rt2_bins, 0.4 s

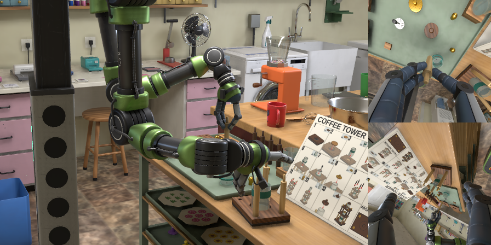R 379 -442 226, 57 54 -62, -81 22 -55, 126, tips 0 -75 146, 12 74 147, -12 74 147. L 482 72 205, 0 1 -100, 49 -87 -1, 5, tips 0 11 145, 12 -13 147, -12 -10 146. Base. Camera -198 -1606 725, 28 92 -27, 96 -29 2

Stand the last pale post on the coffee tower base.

0 128 128 128 128 128 128 0 128 128 128 128 128 128 128 128 128 115 61 126 131 128 100 255 128 128 128 128 128 128 128 128 128 128 128 128
